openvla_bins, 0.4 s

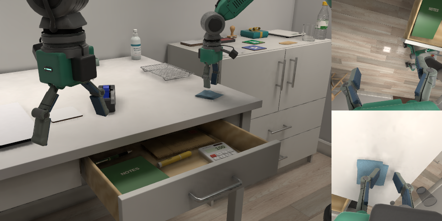R 165 -100 1272, 2 92 40, 63 -32 71, 34. L -151 30 572, 1 93 37, 53 -31 79, 116. Base. Camera 524, 0 -93 -37

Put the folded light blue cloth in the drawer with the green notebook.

119 126 92 124 127 131 75 128 128 128 128 128 128 255 128 128 128
